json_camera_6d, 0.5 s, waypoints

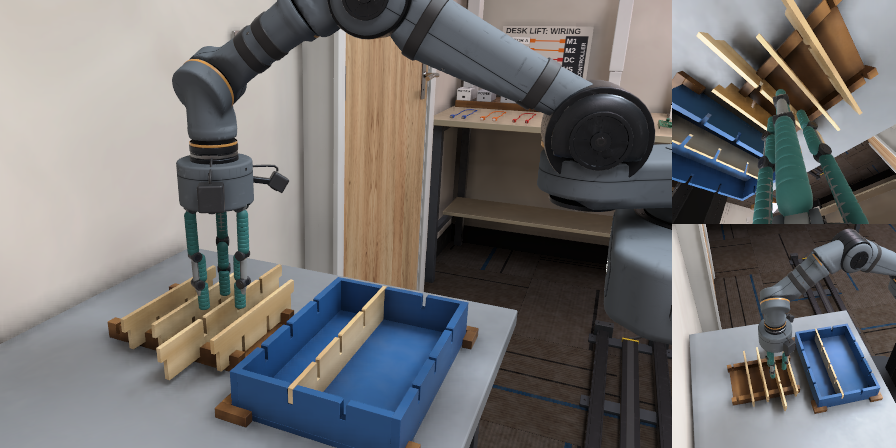R -163 101 858, 0 95 32, -91 -14 40, 42. Base. Camera 447, 0 -95 -32
{"arm": {"position": [-0.163, 0.101, 0.858], "rotation": [-0.422, 0.288, -0.860, -0.906, -0.138, 0.399], "gripper": 0.042}, "base": [0.000, 0.000, 0.000]}

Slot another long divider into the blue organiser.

{"arm": {"position": [-0.164, 0.125, 0.867], "rotation": [-0.422, 0.287, -0.860, -0.906, -0.141, 0.398], "gripper": 0.042}, "base": [0.000, 0.000, 0.000]}
